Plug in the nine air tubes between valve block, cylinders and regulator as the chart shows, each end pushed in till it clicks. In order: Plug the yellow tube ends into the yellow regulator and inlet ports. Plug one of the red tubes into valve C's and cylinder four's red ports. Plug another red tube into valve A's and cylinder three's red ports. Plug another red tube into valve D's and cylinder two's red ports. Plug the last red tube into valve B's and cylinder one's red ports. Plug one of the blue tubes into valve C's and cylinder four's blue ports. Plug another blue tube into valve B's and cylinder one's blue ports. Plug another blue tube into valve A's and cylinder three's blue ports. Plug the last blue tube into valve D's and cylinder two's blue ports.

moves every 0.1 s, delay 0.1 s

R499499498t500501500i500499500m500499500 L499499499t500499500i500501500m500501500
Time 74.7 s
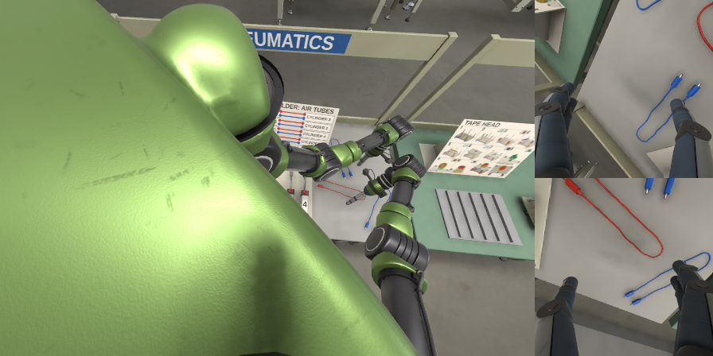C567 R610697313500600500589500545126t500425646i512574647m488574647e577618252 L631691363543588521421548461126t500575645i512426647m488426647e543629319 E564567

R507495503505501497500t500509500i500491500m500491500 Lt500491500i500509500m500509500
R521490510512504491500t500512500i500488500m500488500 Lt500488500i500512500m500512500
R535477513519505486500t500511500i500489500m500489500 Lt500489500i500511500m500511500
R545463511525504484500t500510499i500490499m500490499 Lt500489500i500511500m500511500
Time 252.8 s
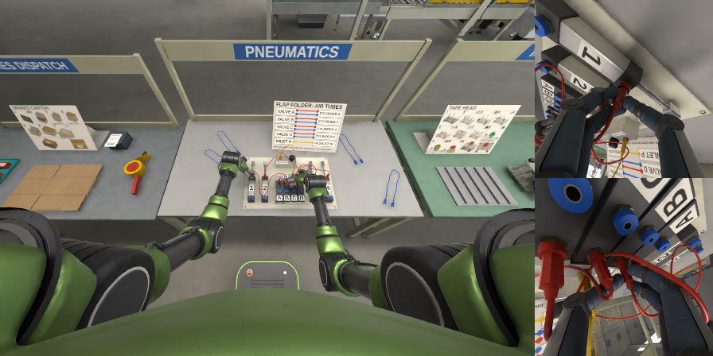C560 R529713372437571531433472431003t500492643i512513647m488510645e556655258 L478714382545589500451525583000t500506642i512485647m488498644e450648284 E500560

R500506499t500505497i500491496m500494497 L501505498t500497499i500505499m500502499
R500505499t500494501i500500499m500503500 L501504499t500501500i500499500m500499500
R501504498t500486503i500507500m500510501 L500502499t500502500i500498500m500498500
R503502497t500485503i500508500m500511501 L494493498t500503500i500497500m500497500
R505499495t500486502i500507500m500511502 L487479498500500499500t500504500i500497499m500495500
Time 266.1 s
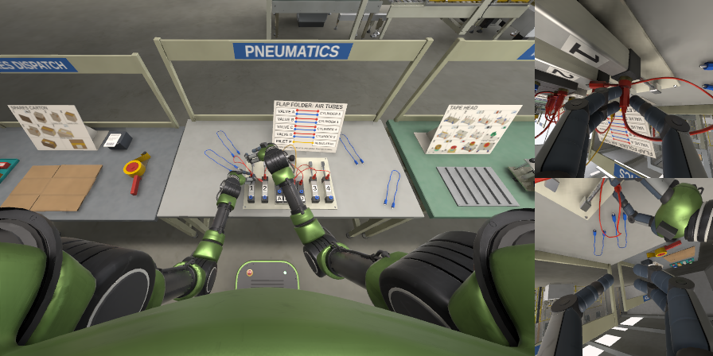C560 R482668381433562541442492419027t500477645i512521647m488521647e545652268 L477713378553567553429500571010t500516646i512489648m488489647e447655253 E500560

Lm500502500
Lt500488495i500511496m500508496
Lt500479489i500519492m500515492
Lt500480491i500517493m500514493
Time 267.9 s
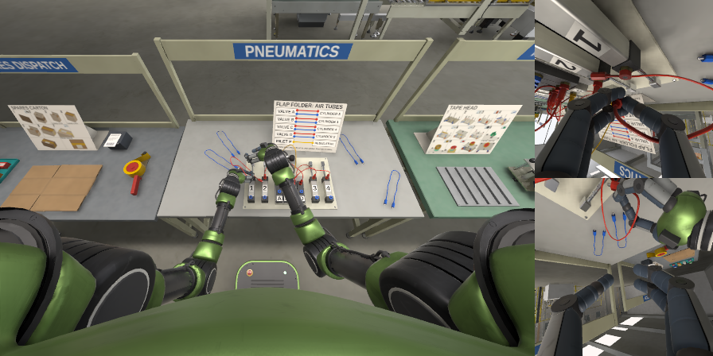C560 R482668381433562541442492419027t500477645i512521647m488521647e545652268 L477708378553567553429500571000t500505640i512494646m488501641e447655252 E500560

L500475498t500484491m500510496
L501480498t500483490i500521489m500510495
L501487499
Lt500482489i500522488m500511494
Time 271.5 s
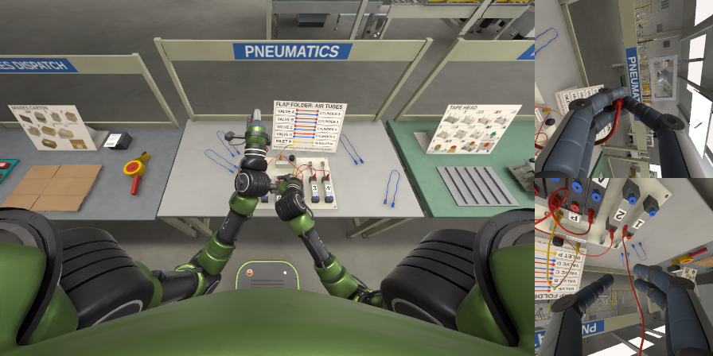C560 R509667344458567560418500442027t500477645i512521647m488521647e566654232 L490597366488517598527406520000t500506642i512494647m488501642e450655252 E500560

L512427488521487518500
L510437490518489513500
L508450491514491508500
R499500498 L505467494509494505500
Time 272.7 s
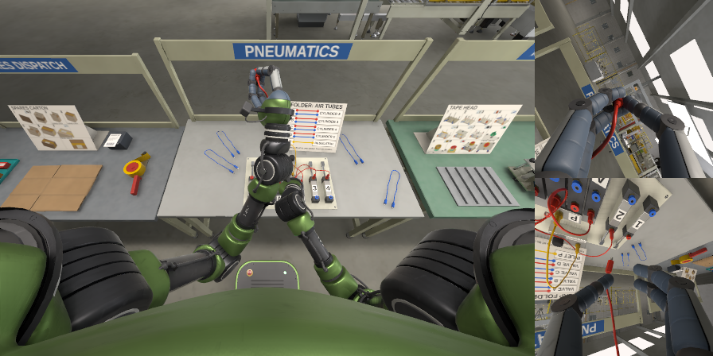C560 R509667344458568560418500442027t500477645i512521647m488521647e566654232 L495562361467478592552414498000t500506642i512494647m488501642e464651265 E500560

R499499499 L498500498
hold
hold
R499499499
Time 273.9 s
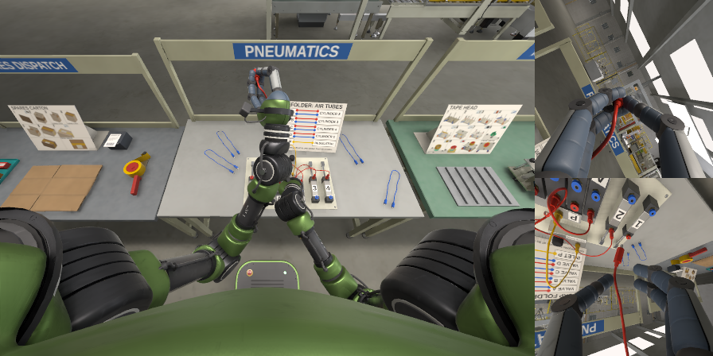C560 R509667344458567560418500442027t500477645i512521647m488521647e565654232 L495562360467478592552414498000t500506642i512494647m488501642e463651265 E500560

hold
hold
hold
hold
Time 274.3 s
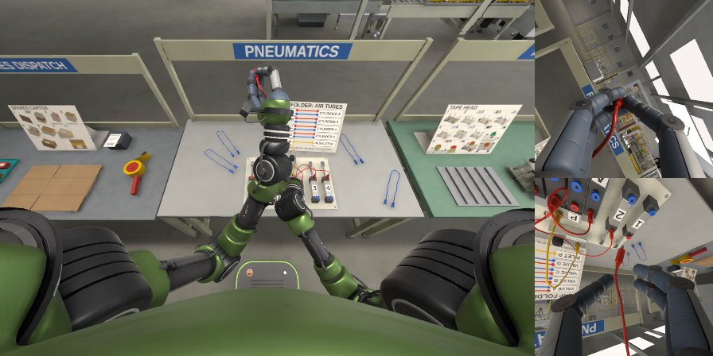C560 R509667344458567560418500442027t500477645i512521647m488521647e565654232 L495562360467478592552414498000t500506642i512494647m488501642e463651265 E500560

hold
hold
hold
hold
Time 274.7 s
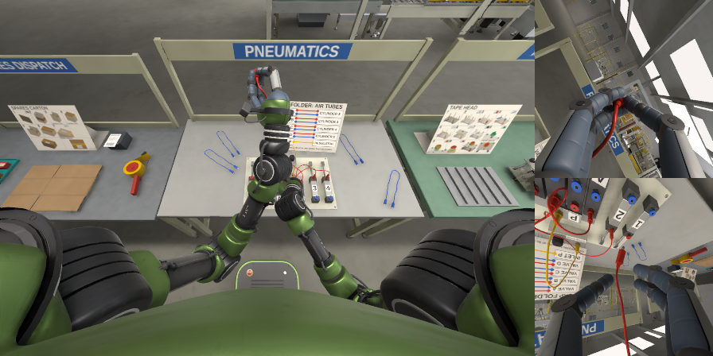C560 R509667344458567560418500442027t500477645i512521647m488521647e565654232 L495562360467478592552414498000t500506642i512494647m488501642e463651265 E500560

hold
hold
hold
hold
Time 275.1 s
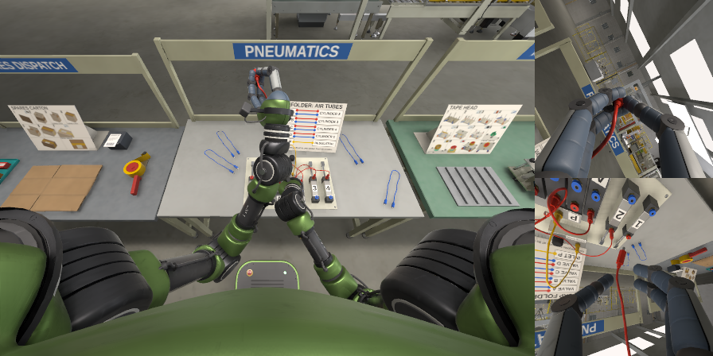C560 R509667344458567560418500442027t500477645i512521647m488521647e565654232 L495562360467478592552414498000t500506642i512494647m488501642e463651265 E500560

hold
hold
hold
hold
hold
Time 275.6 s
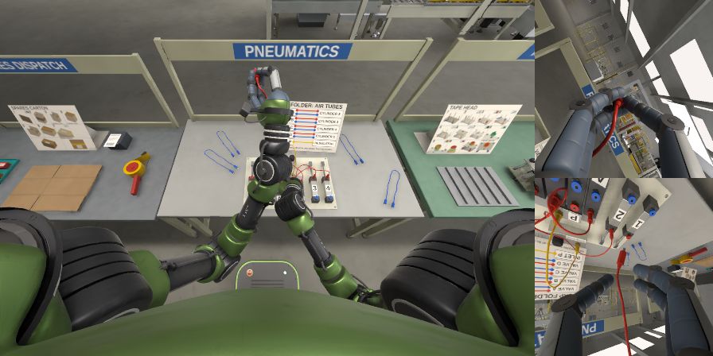C560 R509667344458567560418500442027t500477645i512521647m488521647e565654232 L495562360467478592552414498000t500506642i512494647m488501642e463651265 E500560

hold
R499508505495500509500
R498516511491501517500
R497520515489501522500
R494519515490500520500
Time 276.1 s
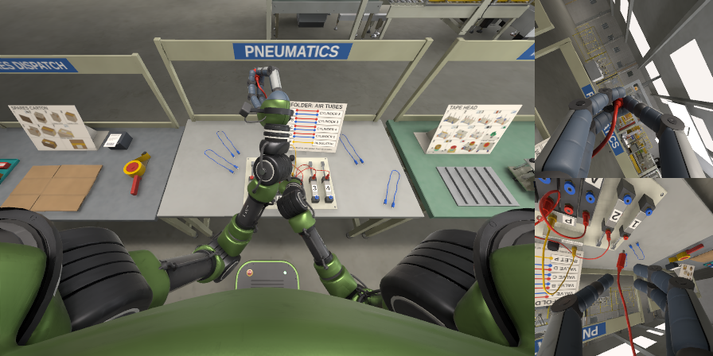C560 R509670346452566557419490443027t500477645i512521647m488521647e564654233 L495562361467478592552414498000t500506642i512494647m488501642e463651265 E500560

R493515512493500514500
R492512509
R493507505
hold
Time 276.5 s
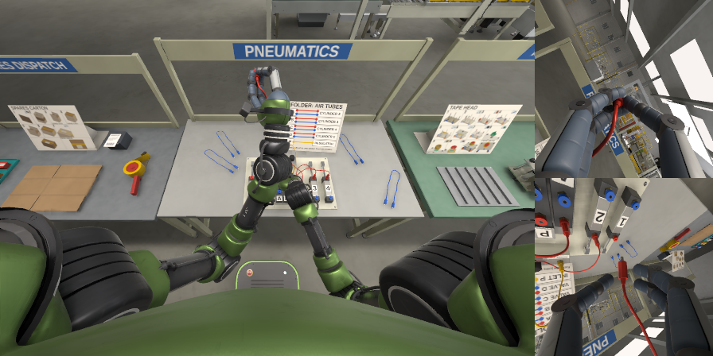C560 R506676351440561551422470445027t500477645i512521647m488521647e561654235 L495562360467478592552414498000t500506642i512494647m488501642e463651265 E500560

hold
hold
hold
R499501500t500504500i500494500m500495500
hold
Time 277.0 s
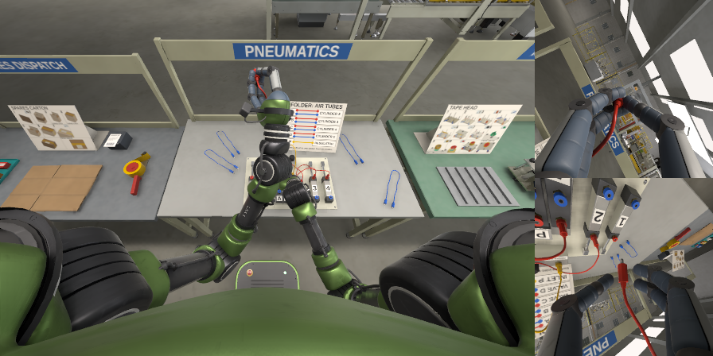C560 R505677351440561551422469445027t500477645i512521647m488521647e560655236 L495562360467478592552414498000t500506642i512494647m488501642e463651265 E500560

Rt500504500m500495500
R499500499t500504500i500494500m500495500
Rt500504500i500494500m500495500
Rt500504500i500494500m500495500
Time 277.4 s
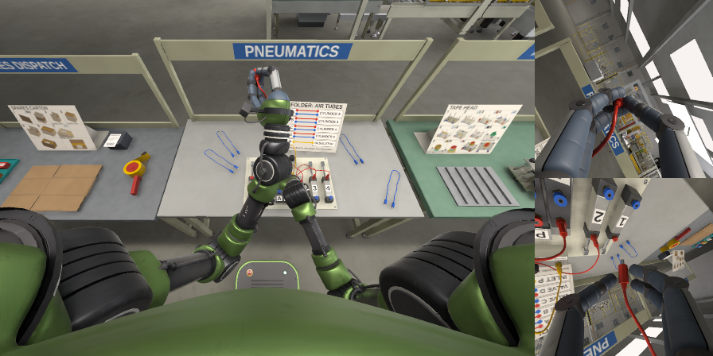C560 R505677352440561551422470445017t500482645i512515647m488516647e560655236 L495562360467478592552414498000t500506642i512494647m488501642e463651265 E500560

Rt500504501i500494500m500495500
Rt500504500i500494499m500495500
Rt500499500i500499499m500495500
Rt500503499i500497499m500499499
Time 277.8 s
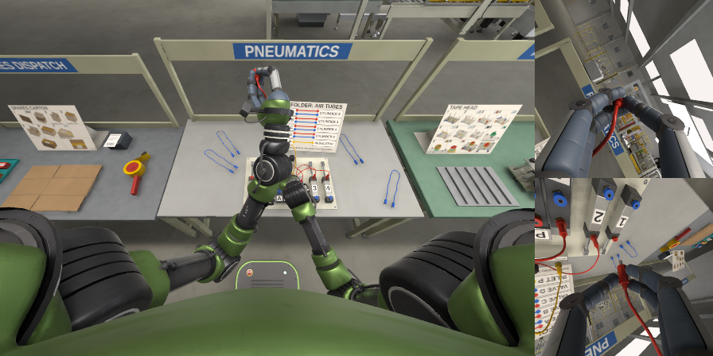C560 R505677352440561551422470445009t500485646i512510648m488511647e560655236 L495562360467478592552414498000t500506642i512494647m488501642e463651265 E500560

R503497500502500499500t500508497i500493497m500496498 L497503497500501499500
R515486504506500495500t500515494i500489496m500492496 L489516494497504495500
R529472509512500489500t500519491i500485493m500487494 L480533490494508490500
R542457513517499481500t500517492 L472550487490513483500
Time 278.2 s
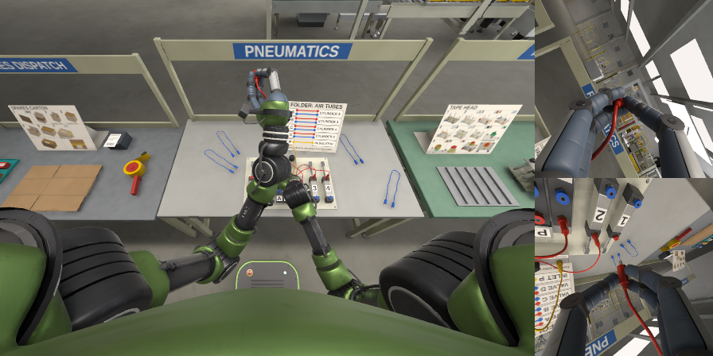C560 R506677352440561552422471445007t500486646i512510647m488510647e560655236 L495563360468479592551414498000t500506642i512494647m488501642e462652264 E500560

R548448515521498474500i500484493 L469561485487516478500
R546441516523497469500t500514494i500483493m500490496 L471567485485517473500
R541438515524497465500 L476569487483517470500
R533436513523497463500 L482568490483516468500
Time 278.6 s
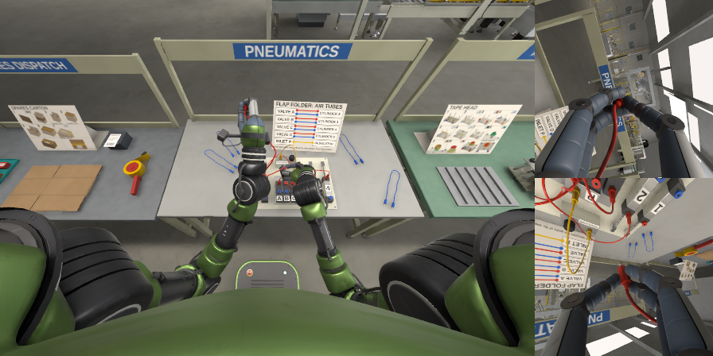C560 R523660358456562565421507440003t500489644i512510647m488507646e560654234 L485584356483499599528404504000t500506642i512494647m488501642e447655247 E500560

R527436511521497462500 L488567492483515466500
R519435508520497462500 L494565494484513465500
R512435505519498461500t500515493i500484493m500490495 L499564495484511464500
R504434503519499461500 L503563497485509463500
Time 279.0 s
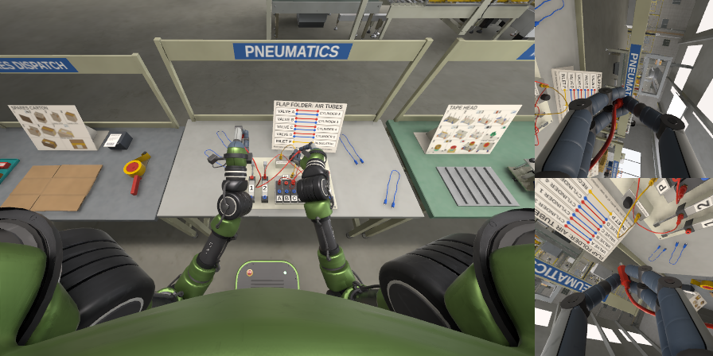C560 R534637363480557579438555445003t500489644i512510647m488507646e560655237 L480609353507521598491403522000t500506642i512494647m488501642e436653231 E500560

R498434501519500461500 L506563498485508462500
R491435499519501461500 L509564499485507462500
R486434498519502461500 L511565500486506462500
R479434496519504461500 L514566500486504461500
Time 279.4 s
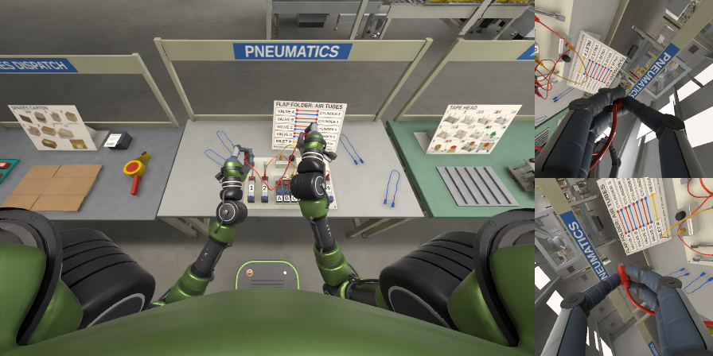C560 R534614364504542591473588461003t500489644i512510647m488507646e558655242 L483631353529530591454421541000t500506642i512494647m488501642e432651223 E500560

R474433494519505462500 L517567501486503461500
R467432492519507463500 L521569502486502462500
R463432491519508465500 L524570503486501464500
R460436490519508469500 L525568504487500468500
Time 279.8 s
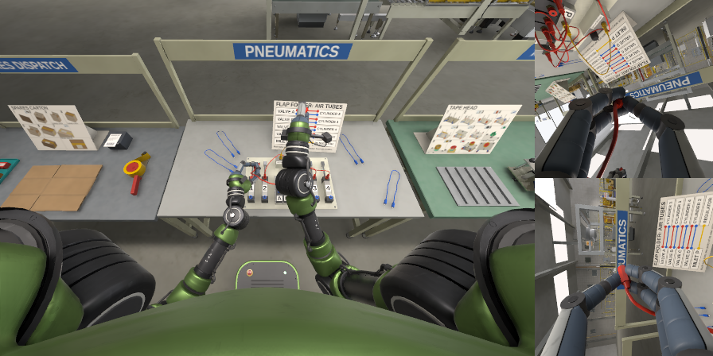C560 R526590363523514596516597482003t500489644i512510647m488507646e553655251 L489655353547526584427458554000t500506642i512494647m488501642e432651223 E500560

R460442489517507475500 L524562504488500473500
R466453490514506482500 L520551503490500481500
R475464492510504488500 L516538502492500487500t500491496i500513494
R486479494506502493500 L510521500t500498499i500506496m500496501
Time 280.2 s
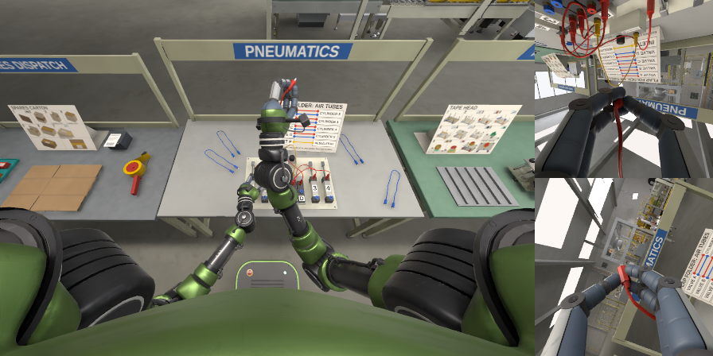C560 R513569359533485593546589498003t500489644i512510647m488507646e543653261 L497678355555520581418493557000t500506642i512494647m488501642e434653228 E500560

Lt500509502i500494499m500485503
L501502498t500515503i500486500m500479504
Lt500515504i500486500m500477505
Lt500510502i500490499m500478504
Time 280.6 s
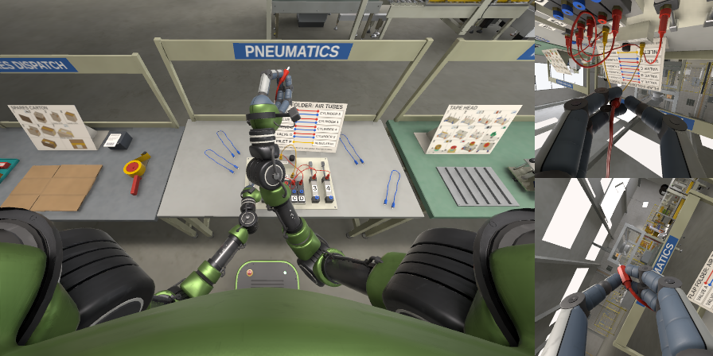C560 R509564358534478592552585501003t500489644i512510648m488507646e541652263 L500683355556520580418500557005t500512643i512486647m488495643e435653231 E500560

Li500496498m500482503
Lm500485502
Li500505498m500488502
Li500508498
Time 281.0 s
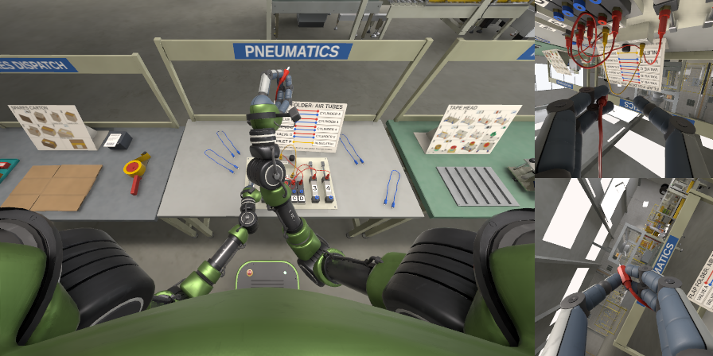C560 R509564358533478592552586502003t500489644i512510648m488507646e541652263 L499683355556521580418500557031t500522645i512470648m488478646e435653231 E500560

L499498497i500511497
L496496492499499501500i500513497m500492502
L493493488498498503500i500514497m500493502
L493490487494497507500i500514497
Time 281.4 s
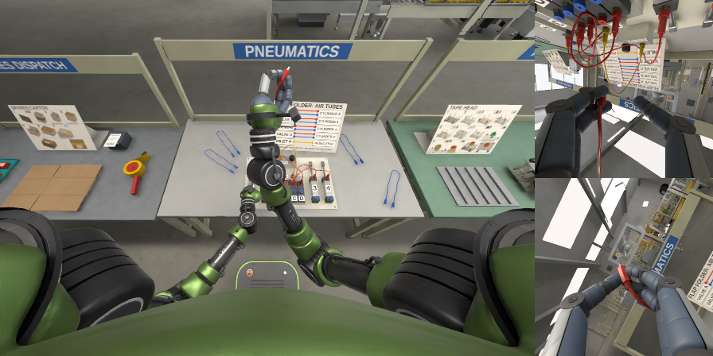C560 R509564358533478592552586502003t500489644i512510648m488507646e541652263 L499683355556521580418500557031t500522645i512472647m488476646e435653230 E500560

L494488490491496510500i500513497m500494502
L497487493487496512500i500513497m500494502
L498489495485497512500
L500488496482499511500m500495502
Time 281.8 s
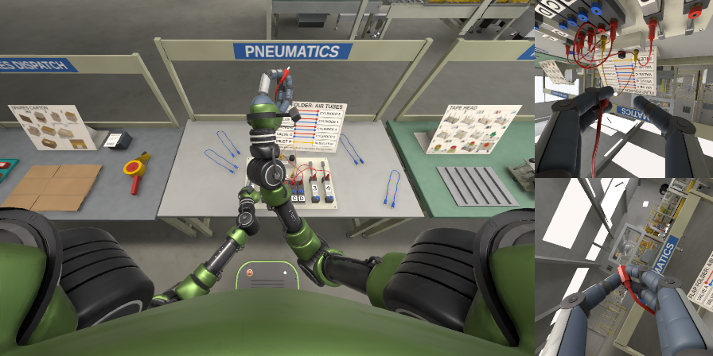C560 R509563358533478592552586502003t500489644i512510648m488507646e541652263 L496680351549534580416497553027t500522645i512480646m488476647e433653228 E500560

L500487496481501511500m500497501
L500486497481503509500i500499501m500503500
L500487497483504508500i500497502m500505499
L500490498488504505500i500495502m500506499
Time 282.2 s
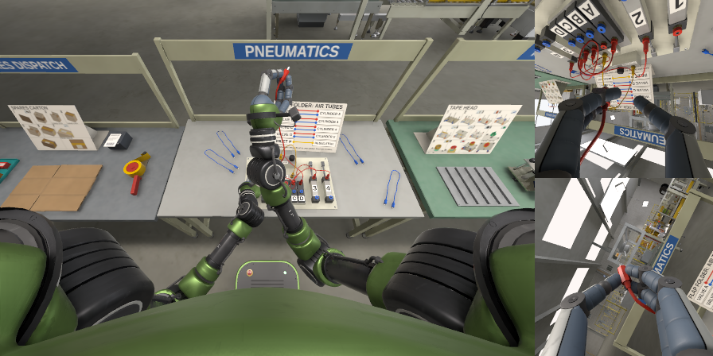C560 R509564358533478592552586502002t500489644i512510648m488507646e541652263 L496676350543557570416498554026t500522645i512488643m488471649e436654232 E500560

L501494498493502503500i500493502m500507498
L500497499497501502500i500492502m500508498
Li500491503m500509498
L500499499i500490503m500509498
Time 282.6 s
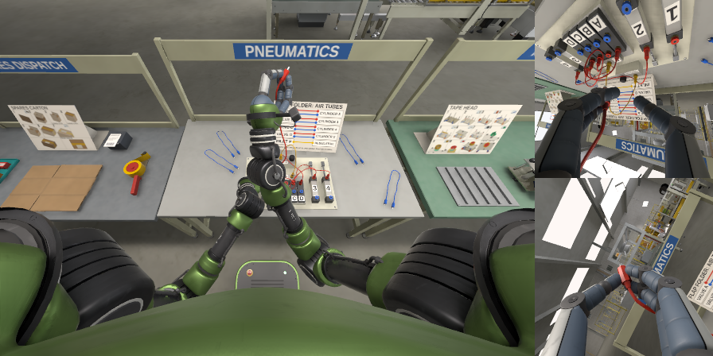C560 R509564358533478592552586502002t500489644i512510648m488507646e541652263 L496674349543566562418500557026t500522645i512486645m488473648e438654235 E500560

L500500499500500500500i500489503m500510497
Li500488503m500511497
Li500487503m500512496
Li500487503m500513496
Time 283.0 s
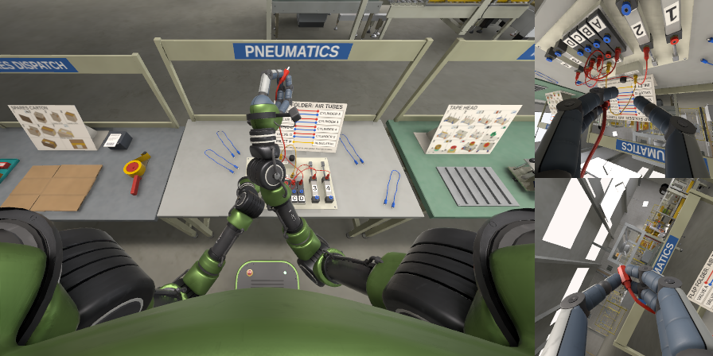C560 R509563358533478592552586502002t500489644i512510648m488507646e541652263 L496674349543567561418500557026t500522645i512484645m488474648e439654236 E500560

L501499499i500486503m500513496
Li500486503m500513496
Li500485503m500514496
hold
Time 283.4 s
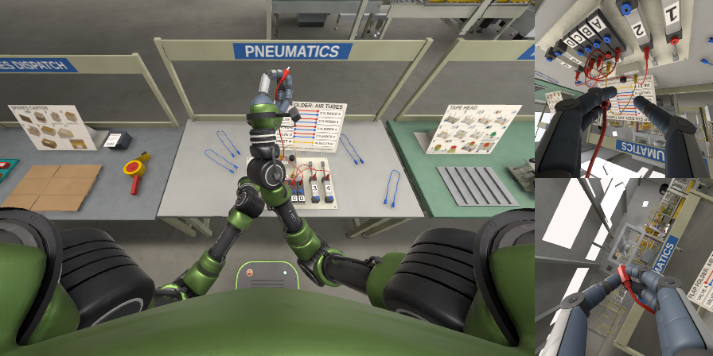C560 R509564358533478592552586502002t500489644i512510648m488507646e541652263 L496674349543567561418500557027t500522645i512481646m488476647e439654236 E500560

Lm500512496
Lm500507497
Li500499500m500501500
Li500503499m500497501
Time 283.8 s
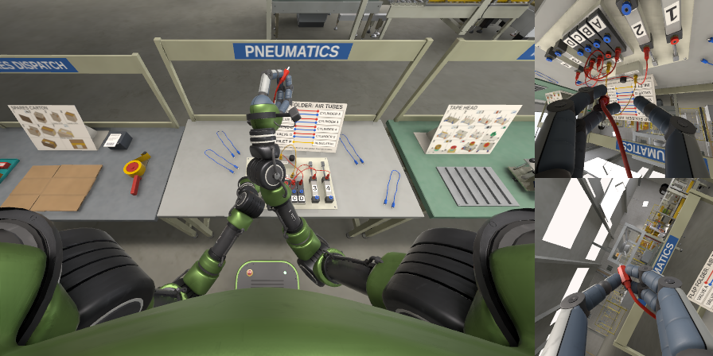C560 R509564358533478592552586502002t500489644i512510648m488507646e541652263 L496674349543567561418500557026t500522645i512468649m488489643e439654236 E500560

Li500508498m500492503
Li500510498m500491503
Lm500492503
hold
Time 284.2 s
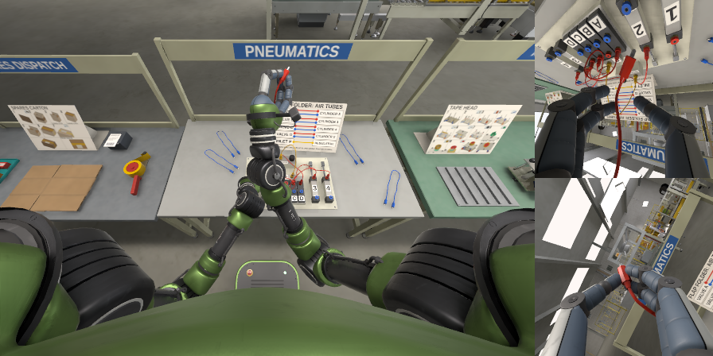C560 R509564358533478592552586502002t500489644i512510648m488507646e541652263 L496674349543567561418500557026t500522645i512472647m488485645e439654236 E500560

hold
Lm500499500
Li500501500
hold
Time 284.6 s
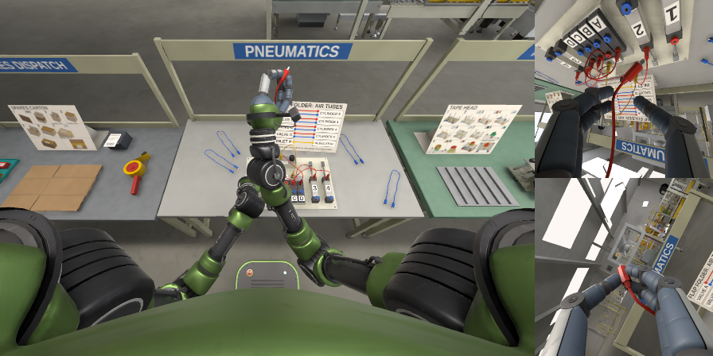C560 R509564358533478592552586502002t500489644i512510648m488507646e541652263 L496674349543567561418500557027t500522645i512478647m488479647e439654236 E500560

hold
hold
hold
hold
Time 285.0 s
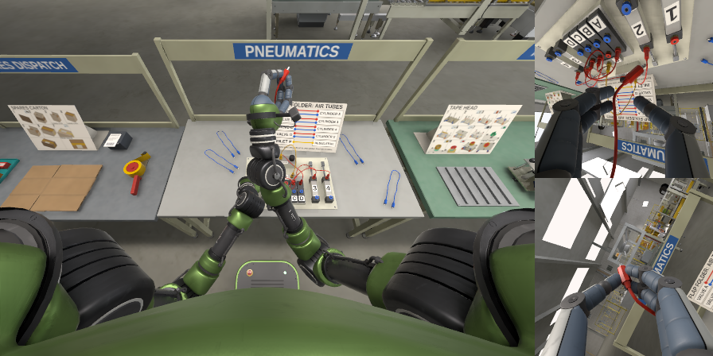C560 R509564358533478592552586502002t500489644i512510648m488507646e541652263 L496674349543567561418500557026t500522645i512479647m488479647e439654236 E500560

hold
hold
hold
hold
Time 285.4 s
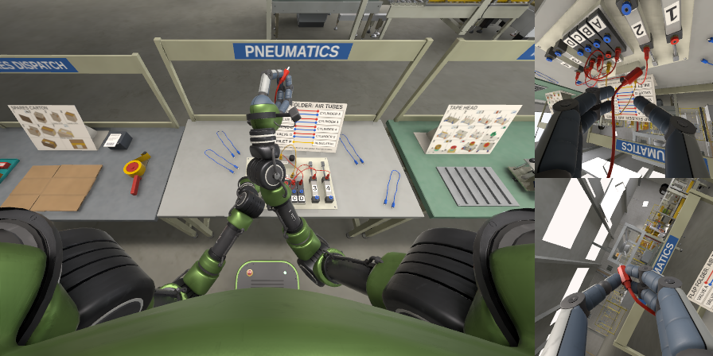C560 R509564358533478592552586502002t500489644i512510648m488507646e541652263 L496674349543567561418500557026t500522645i512479647m488479647e439654236 E500560

hold
hold
hold
hold
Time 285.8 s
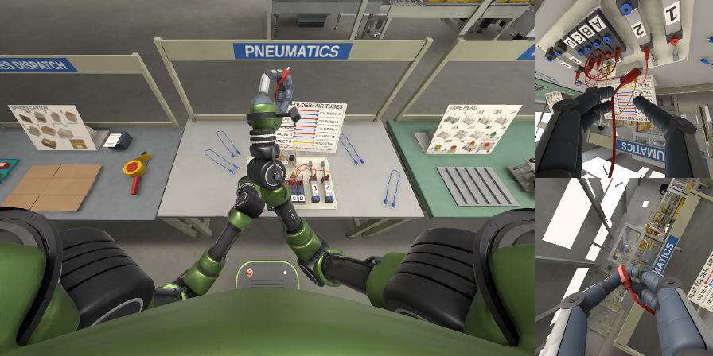C560 R509564358533478592552586502002t500489644i512510648m488507646e541652263 L496674349543567561418500557026t500522645i512479647m488479647e439654236 E500560

hold
hold
hold
hold
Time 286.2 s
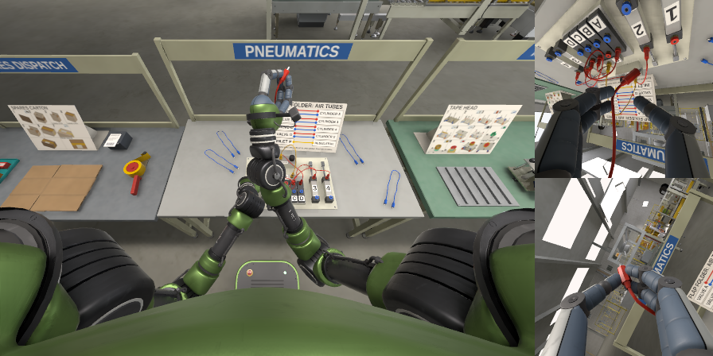C560 R509564358533478592552586502002t500489644i512510648m488507646e541652263 L496674349543567561418500557026t500522645i512479647m488479647e439654236 E500560

hold
L501503496506499511500
L502507493511499522500
L503510491517499531500
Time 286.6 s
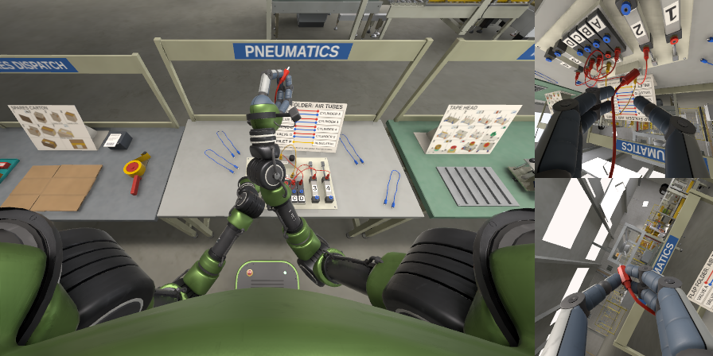C560 R509564358533478592552586502002t500489644i512510648m488507646e541652263 L496674349541567562418497557026t500522645i512479647m488479647e439654236 E500560

L503510492520500533500
L503511494522501534500
L503511496521502532500
L502512502516502524500
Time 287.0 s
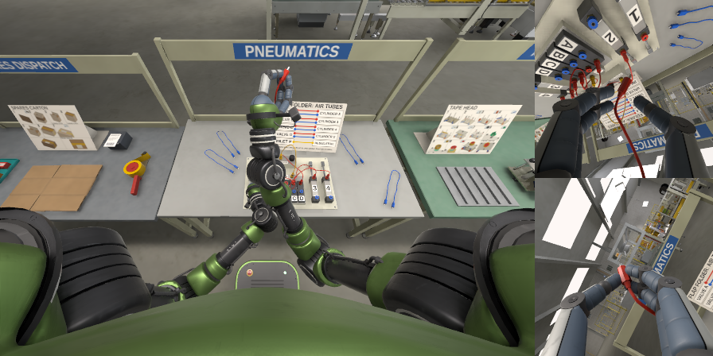C560 R509563358533478592552586502002t500489644i512510648m488507646e541652263 L496678347515562577427454551026t500522645i512479647m488479647e436654238 E500560

L502512506510501515500
L501509507505500507500
L500505504
hold
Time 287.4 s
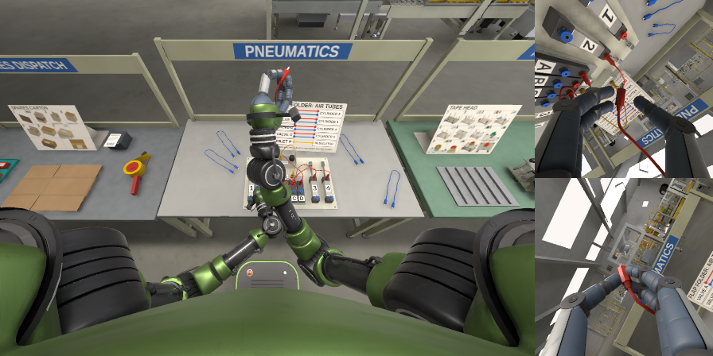C560 R509564358533478592552586502002t500489644i512510648m488507646e541652263 L496682349502552585441432543026t500522645i512479647m488479647e438655240 E500560

R501499498 L500500500
hold
hold
hold
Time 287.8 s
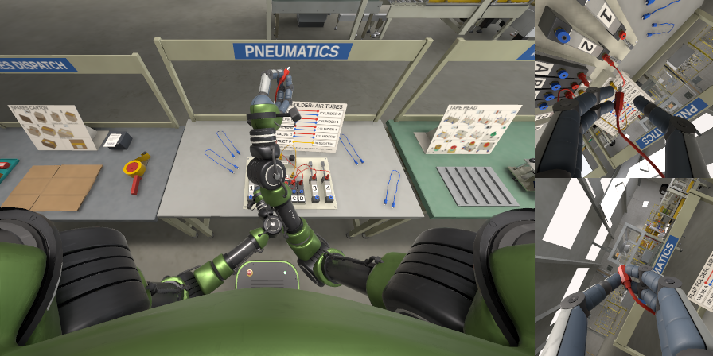C560 R509563358533478592552586502002t500489644i512510648m488507646e541652263 L496682350502551586441431543026t500522645i512479647m488479647e439655240 E500560

hold
hold
hold
hold
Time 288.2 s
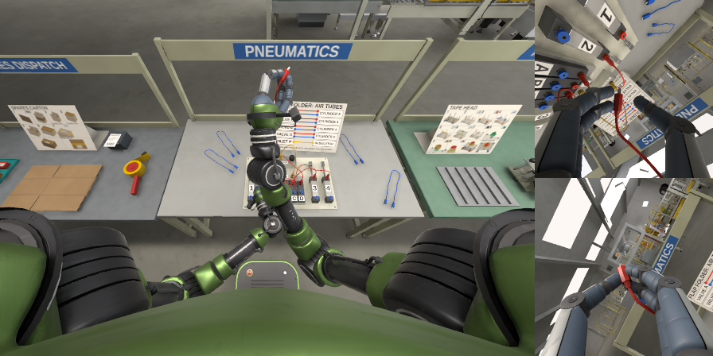C560 R509563358533478592552586502002t500489644i512510648m488507646e541652263 L496682350502552586441431543026t500522645i512479647m488479647e439655240 E500560

hold
hold
hold
hold
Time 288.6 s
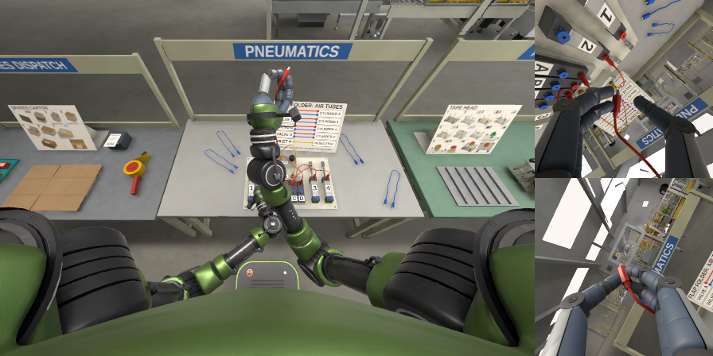C560 R509563358533478592552586502002t500489644i512510648m488507646e541652263 L496682350502552586441431543026t500522645i512479647m488479647e439655240 E500560

hold
hold
hold
hold
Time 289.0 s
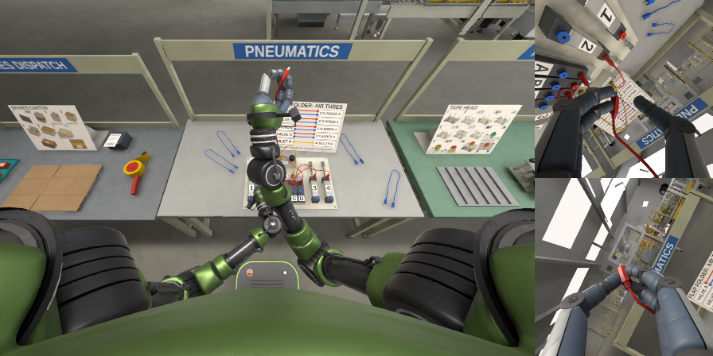C560 R509563358533478592552586502002t500489644i512510648m488507646e541652263 L496682350502552586441431543026t500522645i512479647m488479647e439655240 E500560

hold
hold
hold
hold
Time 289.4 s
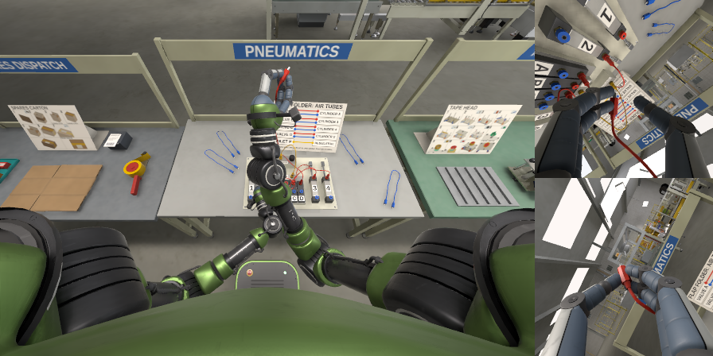C560 R509563358533478592552586502002t500489644i512510648m488507646e541652263 L496682350502552586441431543026t500522645i512479647m488479647e439655240 E500560

hold
hold
hold
hold
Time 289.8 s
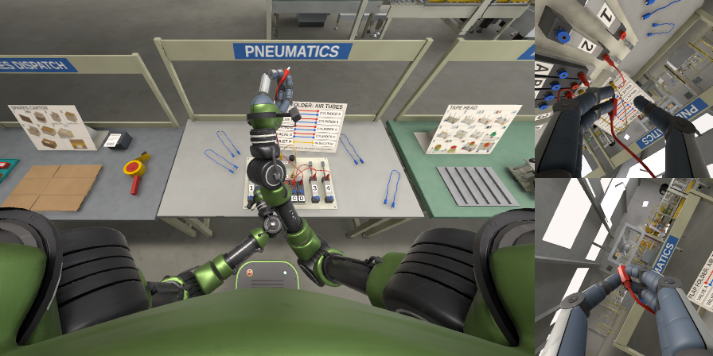C560 R509563358533478592552586502002t500489644i512510648m488507646e541652263 L496682350502552586441431543026t500522645i512479647m488479647e439655240 E500560

hold
hold
hold
hold
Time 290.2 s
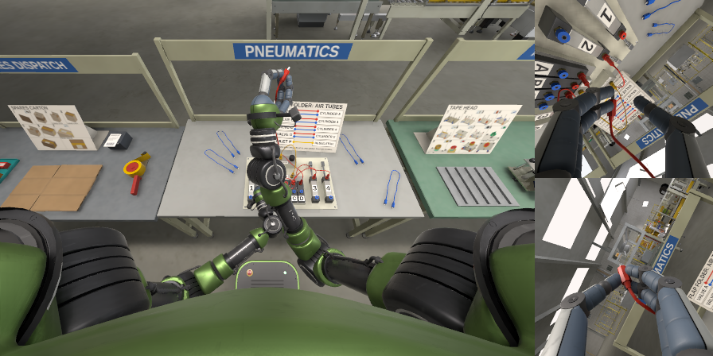C560 R509563358533478592552586502002t500489644i512510648m488507646e541652263 L496682350502552586441431543026t500522645i512479647m488479647e439655240 E500560

hold
hold
L500495490
L500490482
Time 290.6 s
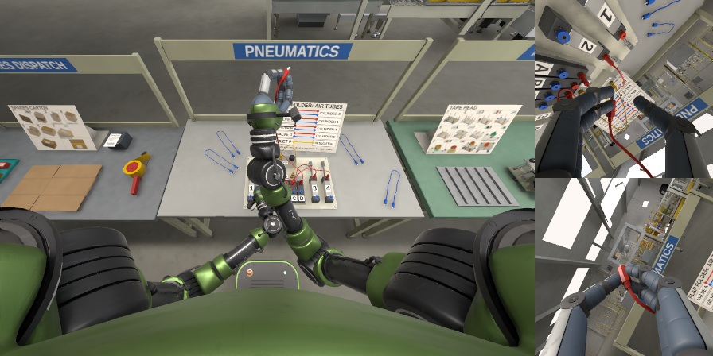C560 R509563358533478592552586502002t500489644i512510648m488507646e541652263 L496682350502552586441431543026t500522645i512479647m488479647e439655240 E500560

L499486476
L499485475
L499485476
L500486478
